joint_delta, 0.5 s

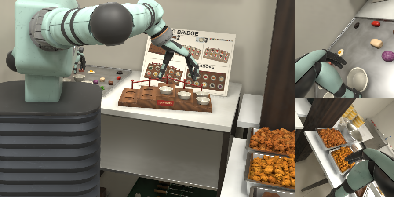R joints 82 84 -67 141 -142 92 -126, 388 -210 284, 0 0 -100, 100 0 0, 81, tips 13 -10 103, 18 89 104, 3 89 105. L joints -38 13 59 120 57 -83 42, 48 621 62, 0 0 -100, -40 -92 0, 68, tips 12 1 105, 18 -79 106, 3 -80 106. Torso joints 324. Base. Camera 188 -1416 641, 9 94 -33, 100 -8 4

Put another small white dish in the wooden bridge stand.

R498499498500497499501500 L496489454454442586472501t500500500i500500500m500500500 T501 B500500500
